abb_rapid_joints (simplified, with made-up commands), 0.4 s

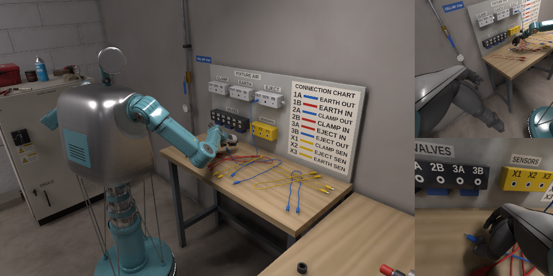R joints 27 43 -31 95 16 -51 91, 584 -306 41, 38 43 -82, 75 -66 0, 12, tips 18 28 107, 18 66 108, 6 43 74. L joints -20 54 49 128 101 -86 1, 307 350 230, -17 -38 -91, -91 42 0, 96, tips 15 12 123, 21 -106 124, 4 -106 125. Torso joints 317. Base. Camera -716 -1128 790, 73 55 -41, 58 -81 -6
T_ROB_R: MoveAbsJ [26.7,42.5,-31.4,95.0,16.2,-50.5,90.6], v10, fine, tool0;
T_ROB_R: g_MoveTo 11.8;
T_ROB_R: Set_thumb [17.7,27.9,106.7];
T_ROB_R: Set_index [17.7,66.0,107.9];
T_ROB_R: Set_middle [6.5,43.5,74.5];
T_ROB_L: MoveAbsJ [-20.3,54.2,48.6,128.1,100.7,-86.5,1.3], v10, fine, tool0;
T_ROB_L: g_MoveTo 96.0;
T_ROB_L: Set_thumb [15.2,12.0,123.1];
T_ROB_L: Set_index [21.2,-105.7,124.2];
T_ROB_L: Set_middle [4.1,-106.2,125.3];
Set_torso [317.1];
Set_base [0.0,0.0,0.0];

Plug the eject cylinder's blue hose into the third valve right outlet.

T_ROB_R: MoveAbsJ [26.0,41.6,-31.5,93.5,14.9,-48.9,90.8], v30, fine, tool0;
T_ROB_R: Set_thumb [17.8,27.6,106.7];
T_ROB_R: Set_index [17.7,66.1,107.9];
T_ROB_R: Set_middle [6.5,43.5,74.6];
